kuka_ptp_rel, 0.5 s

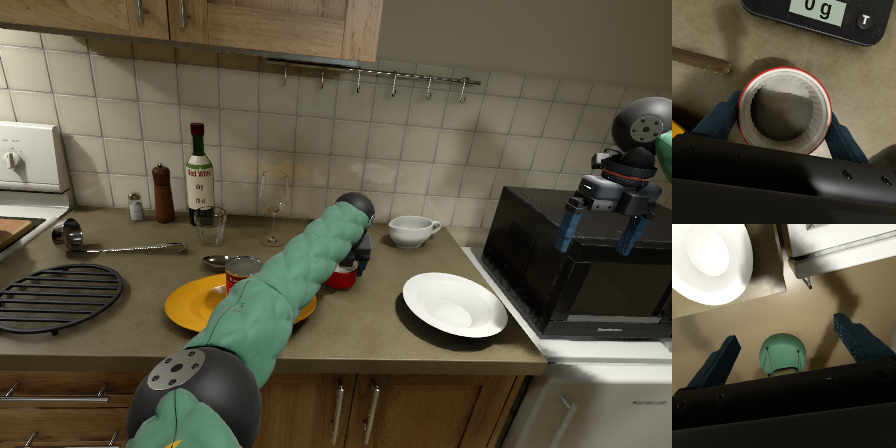R joints 81 34 -57 85 78 -116 46, 891 -219 264, 0 0 -100, 0 -100 0, 110. L joints 77 19 -71 50 60 -73 30, 1134 186 35, 39 0 -92, 0 -100 0, 89. Torso joints 686. Camera 350 313 538, 89 -12 -43, -8 -99 10

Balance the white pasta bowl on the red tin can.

L: PTP_REL {A1 0.56, A2 0.01, A3 0.37, A4 0.19, A5 0.05, A6 -0.83, A7 -0.08}
L: GRIP(79.4)
